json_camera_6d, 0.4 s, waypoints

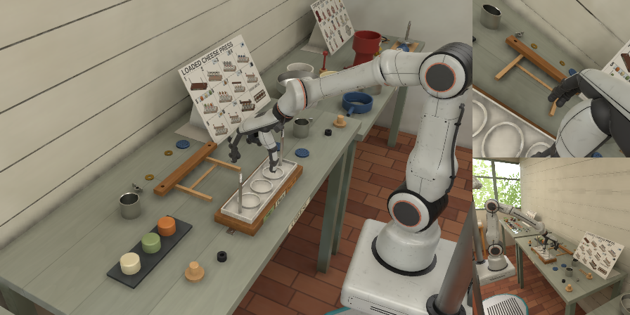R 56 12 1495, 1 83 56, -87 -27 41, 110, tips 21 1 177, 34 132 178, 9 132 178, -14 57 94, -30 55 85. Camera 1772, 0 -83 -56
{"arm": {"position": [0.056, 0.012, 1.495], "rotation": [-0.489, 0.491, -0.721, -0.872, -0.268, 0.409], "gripper": 0.110, "thumb": [0.021, 0.001, 0.177], "index": [0.034, 0.132, 0.178], "middle": [0.009, 0.132, 0.178], "ring": [-0.014, 0.057, 0.094], "little": [-0.030, 0.055, 0.085]}}

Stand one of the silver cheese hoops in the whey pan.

{"arm": {"position": [0.039, -0.082, 1.623], "rotation": [-0.510, 0.482, -0.713, -0.860, -0.287, 0.421], "gripper": 0.111, "thumb": [0.021, 0.001, 0.177], "index": [0.034, 0.132, 0.178], "middle": [0.009, 0.133, 0.178], "ring": [-0.014, 0.057, 0.093], "little": [-0.030, 0.056, 0.085]}}
